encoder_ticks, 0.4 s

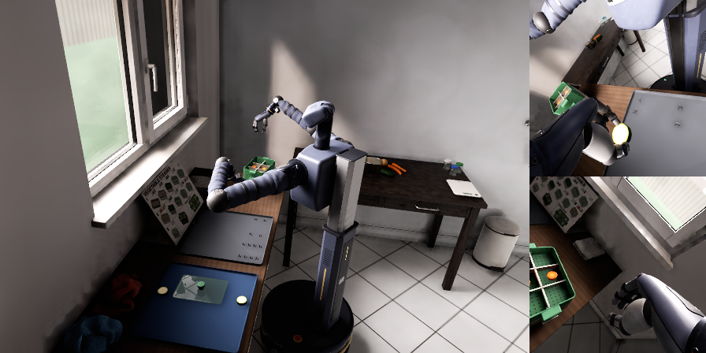R joints 88 32 -56 42 89 -84 -43, 706 -284 290, 0 0 -100, 61 79 0, 14, tips 15 32 125, 21 61 125, 4 61 126, -12 62 122, -28 63 109. L joints 66 80 -66 129 113 -71 -52, 337 242 167, 0 7 -100, 11 99 7, 21, tips 15 -22 124, 15 -71 126, 6 -45 63, -10 -43 56, -22 -42 51. Torso joints 680. Base. Camera -829 1375 1119, 59 -67 -45, -73 -68 5
3054,2409,1415,2529,3065,1092,1553,14,15,32,125,21,61,125,4,61,126,-12,62,122,-28,63,109,2793,2960,1299,3518,3328,1238,1455,21,15,-22,124,15,-71,126,6,-45,63,-10,-43,56,-22,-42,51,680,0,0,2048

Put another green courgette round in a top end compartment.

3055,2409,1415,2529,3065,1091,1554,13,15,33,124,21,61,125,4,61,126,-12,61,122,-28,63,109,2874,2711,1255,3400,3262,1198,1553,6,15,-28,123,15,-65,125,6,-45,66,-10,-42,58,-21,-41,53,679,0,0,2048
